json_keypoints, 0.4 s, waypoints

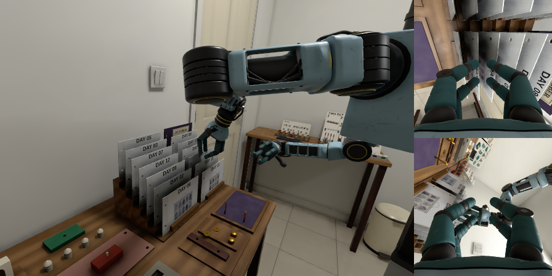R 386 65 184, -29 95 10, -52 -25 82, 23, tips 19 -20 131, 19 19 131, -19 19 131, -19 -19 131. L 485 264 185, 35 16 -92, 83 39 39, 11, tips 19 13 131, 19 -14 131, -19 -14 131, -19 14 131. Base. Camera -101 684 454, 78 -56 -28, -56 -83 8
{"right": {"points": [421.3, -49.6, 172.3, 397.5, 69.9, 166.8, 375.2, 59.3, 202.1], "thumb": [18.6, -19.8, 130.9], "index": [18.6, 19.5, 130.9], "middle": [-18.6, 19.5, 130.9], "ring": [-18.6, -19.4, 130.9]}, "left": {"points": [442.7, 244.1, 295.4, 497.8, 269.8, 190.8, 471.6, 257.6, 178.7], "thumb": [18.6, 13.5, 130.9], "index": [18.6, -14.0, 130.8], "middle": [-18.6, -14.0, 130.8], "ring": [-18.6, 13.8, 130.7]}, "base": [0.0, 0.0, 0.000]}

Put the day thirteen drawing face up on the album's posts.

{"right": {"points": [423.0, -48.4, 168.9, 399.3, 71.1, 163.0, 376.6, 60.4, 198.9], "thumb": [18.6, -20.3, 130.7], "index": [18.6, 19.7, 131.1], "middle": [-18.6, 19.7, 131.1], "ring": [-18.6, -20.2, 131.1]}, "left": {"points": [442.3, 247.4, 259.0, 497.6, 273.2, 154.5, 471.0, 260.8, 142.2], "thumb": [18.6, 13.7, 131.0], "index": [18.6, -14.4, 130.9], "middle": [-18.6, -14.4, 130.9], "ring": [-18.6, 14.2, 130.9]}}
